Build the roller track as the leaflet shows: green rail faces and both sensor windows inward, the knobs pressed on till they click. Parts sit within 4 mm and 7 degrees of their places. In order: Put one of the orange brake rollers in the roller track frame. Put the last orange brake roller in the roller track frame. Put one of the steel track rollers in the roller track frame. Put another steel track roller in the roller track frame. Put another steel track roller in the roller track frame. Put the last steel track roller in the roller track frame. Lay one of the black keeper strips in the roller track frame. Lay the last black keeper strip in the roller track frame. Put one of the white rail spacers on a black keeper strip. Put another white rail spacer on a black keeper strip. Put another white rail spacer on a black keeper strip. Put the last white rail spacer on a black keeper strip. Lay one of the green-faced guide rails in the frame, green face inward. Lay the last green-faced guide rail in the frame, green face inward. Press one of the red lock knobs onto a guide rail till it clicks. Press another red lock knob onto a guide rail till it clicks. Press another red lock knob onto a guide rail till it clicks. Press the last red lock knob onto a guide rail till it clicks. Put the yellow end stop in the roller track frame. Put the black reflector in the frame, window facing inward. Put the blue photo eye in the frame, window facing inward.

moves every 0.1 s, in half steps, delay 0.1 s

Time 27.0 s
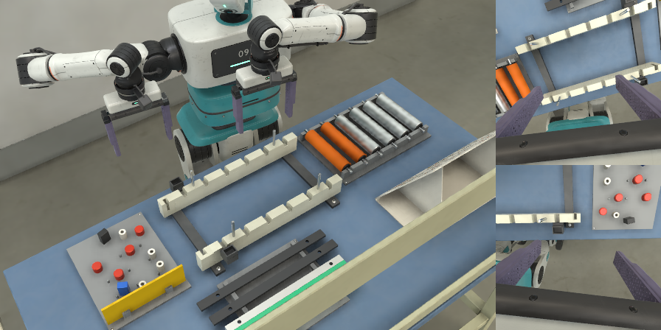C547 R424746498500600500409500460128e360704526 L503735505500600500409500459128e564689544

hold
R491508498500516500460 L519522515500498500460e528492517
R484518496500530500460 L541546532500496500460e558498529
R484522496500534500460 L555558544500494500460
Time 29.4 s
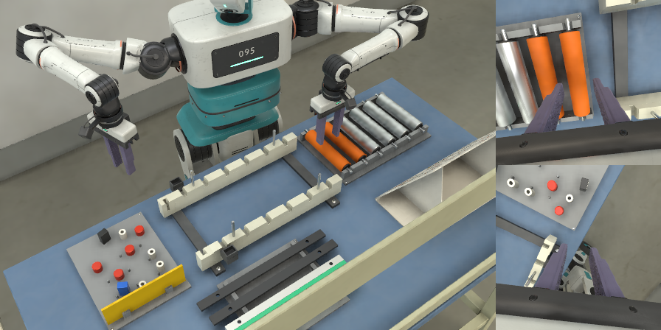C547 R408765495500600500423500563039e355699547 L554791546499600500416500445052e613719590

R484524496498534501500
R487524498500532500500
R489528499500526500500
R493530498500516500500
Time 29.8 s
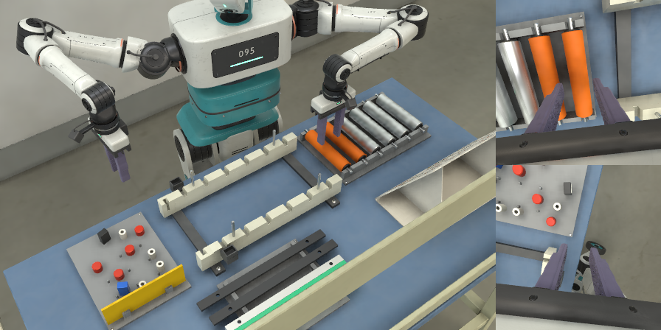C547 R405771494500600500443500582039e355696550 L554792546500600500416500445052e613720592

R498518499
R500506500500502500500
R500500500
hold
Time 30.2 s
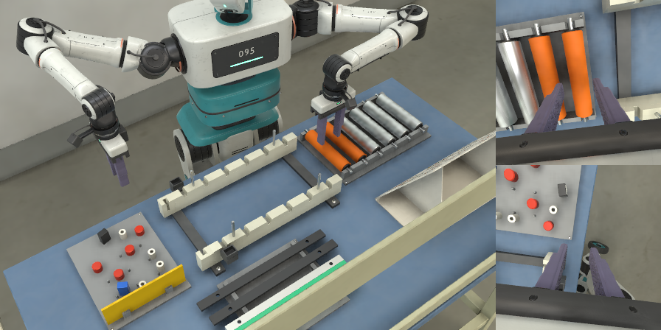C547 R405774494500600500445500584039e355696550 L554792546500600500416500445052e613720591

L499504498
L499526496
L499550496
L501556498
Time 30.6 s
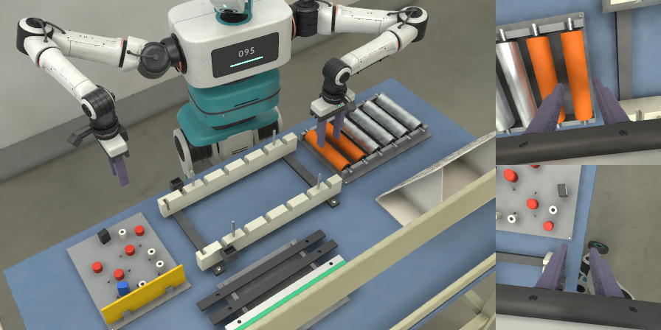C547 R404774494500600500445500584039e355696550 L554796545500600500416500445052e613721591

L500550500
L500538500
L500526500
L500514500
